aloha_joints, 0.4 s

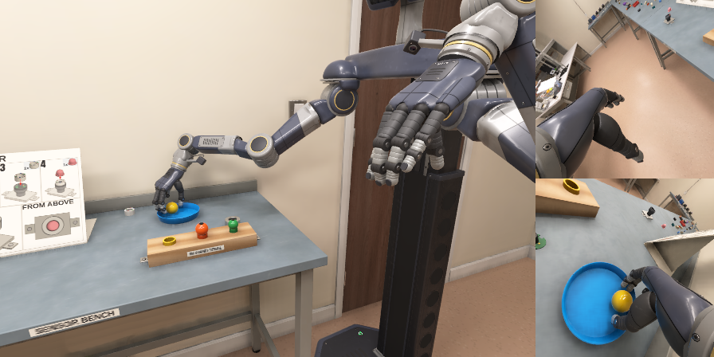R joints 19 61 49 38 -8 -76 -77, 615 -461 33, -2 -5 -100, 91 41 -4, 57, tips 15 11 124, 24 82 125, 6 82 125, -10 40 66, -22 39 59. L joints 69 72 -34 116 71 -115 24, 396 336 334, 0 0 -100, -100 0 0, 96, tips 15 12 123, 21 -106 124, 4 -106 125, -13 -107 122, -28 -104 102. Torso joints 629. Base. Camera 737 610 439, -41 -86 -29, -90 43 -2
[1.204, 1.255, -0.598, 2.031, 1.242, -2.015, 0.411, 1.00, 0.015, 0.012, 0.123, 0.021, -0.106, 0.124, 0.004, -0.106, 0.125, -0.013, -0.107, 0.122, -0.028, -0.104, 0.102, 0.340, 1.057, 0.857, 0.667, -0.139, -1.328, -1.343, 0.59, 0.015, 0.011, 0.124, 0.024, 0.082, 0.125, 0.006, 0.082, 0.125, -0.010, 0.040, 0.066, -0.022, 0.039, 0.059, 0.629, 0.000, 0.000, 0.000]

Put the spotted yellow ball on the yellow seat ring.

[1.204, 1.255, -0.598, 2.031, 1.242, -2.015, 0.411, 1.00, 0.015, 0.012, 0.123, 0.021, -0.106, 0.124, 0.004, -0.106, 0.125, -0.013, -0.107, 0.122, -0.028, -0.104, 0.102, 0.338, 1.056, 0.857, 0.668, -0.138, -1.328, -1.342, 0.48, 0.015, 0.017, 0.124, 0.023, 0.077, 0.125, 0.006, 0.077, 0.125, -0.010, 0.040, 0.066, -0.021, 0.039, 0.059, 0.629, 0.000, 0.000, 0.000]
